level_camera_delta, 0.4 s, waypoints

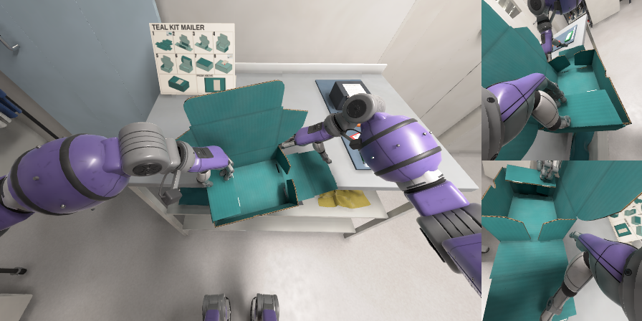R 207 468 348, 12 99 -4, -94 12 33, 96, tips 18 -31 114, 27 144 96, 5 154 101, -17 145 97. L -66 416 235, -2 100 5, -83 1 -55, 28, tips 16 -26 124, 24 -71 125, 7 -67 123, -10 -40 66. Base. Head 0 54. Camera 1327, 0 81 58, 100 0 0

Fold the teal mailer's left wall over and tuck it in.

R500499497500500500500t500500500i500499501m500500500r500500500 L496517495499500501511t498505501i500500500m500489505r500500500 B500500500 E501500
